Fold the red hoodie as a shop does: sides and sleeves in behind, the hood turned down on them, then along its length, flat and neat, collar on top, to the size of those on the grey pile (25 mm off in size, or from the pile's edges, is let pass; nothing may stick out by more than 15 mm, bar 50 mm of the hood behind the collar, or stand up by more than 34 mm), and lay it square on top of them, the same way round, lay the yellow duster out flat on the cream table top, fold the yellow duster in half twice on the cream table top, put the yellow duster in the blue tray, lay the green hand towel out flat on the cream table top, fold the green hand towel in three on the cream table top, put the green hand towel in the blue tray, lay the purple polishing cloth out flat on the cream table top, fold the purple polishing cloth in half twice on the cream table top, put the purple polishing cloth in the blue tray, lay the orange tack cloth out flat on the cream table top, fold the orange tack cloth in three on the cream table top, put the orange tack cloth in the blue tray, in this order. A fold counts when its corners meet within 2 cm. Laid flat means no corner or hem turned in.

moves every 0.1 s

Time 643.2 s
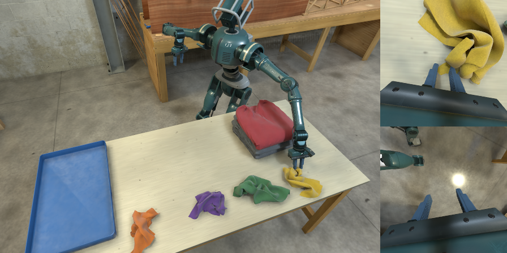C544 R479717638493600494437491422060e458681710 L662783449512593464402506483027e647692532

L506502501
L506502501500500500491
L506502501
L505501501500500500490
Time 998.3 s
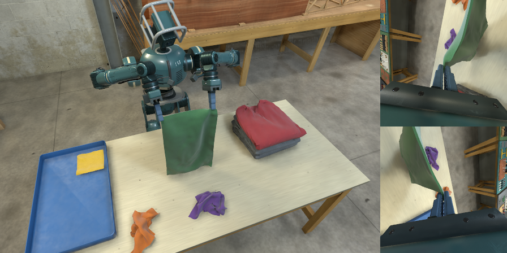C544 R472667429525584452527446420004e396652485 L528667447509584446473554580005e558652536

R504520506501500500500 L506520506501500500500
R498518516503500501500 L499516515503500500500
R493512524503500501500e486499504 L493510524503500501500
R492507528503500501500 L490507528503500501500
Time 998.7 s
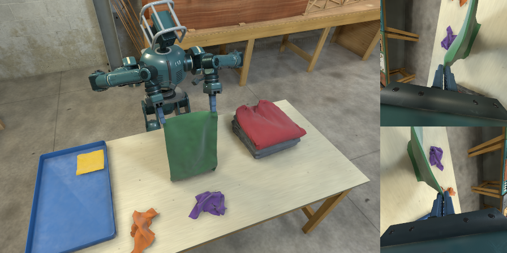C544 R472675435525586455528449419004e392654485 L527674453508585449472551581005e564655539

R492507528504500501500 L491507527503500501500
R493510524504500501500 L493510523503500501500
R493512522503500501500 L494513521504500501500
R493512521503500501500 L494513520504500501500
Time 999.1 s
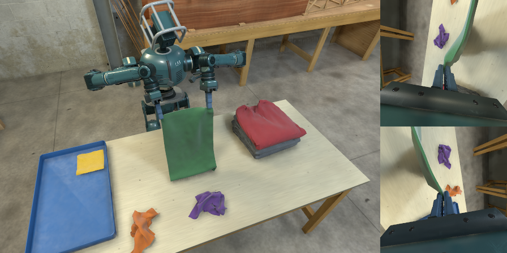C544 R468679446523588459528453416004e386655486 L524678464507588452471547583005e568656542

R493513522503500501500 L493513521503500501500
R493513522503500501500 L493513522503500501500e508501507
R493513521504500501500 L493513522504500501500
R492517521504500501500 L493517522504500502500
